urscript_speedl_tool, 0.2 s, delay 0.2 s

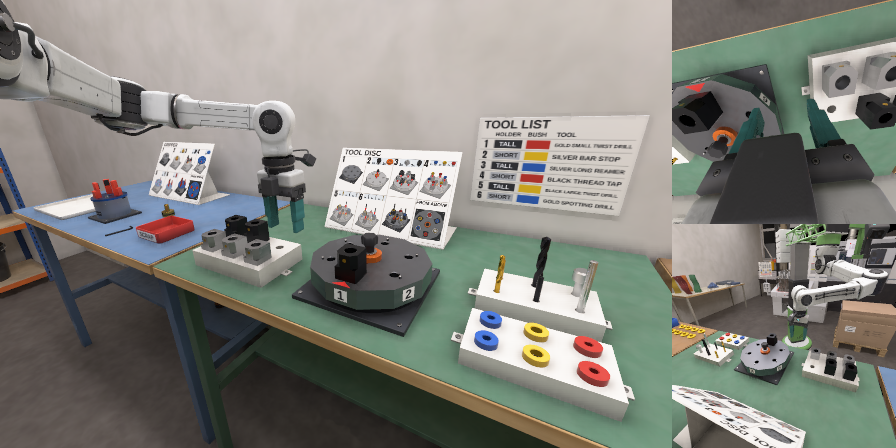R -125 248 660, 0 100 0, -86 0 52, 63. Base. Camera 415, -1 36 93, 100 4 0

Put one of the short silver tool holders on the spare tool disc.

speedl(in_tool([0.004, 0.183, 0.078, 0.00, 0.00, 0.00]), a=5)
rq_move(84)
set_base([0.000, 0.000, 0.00])
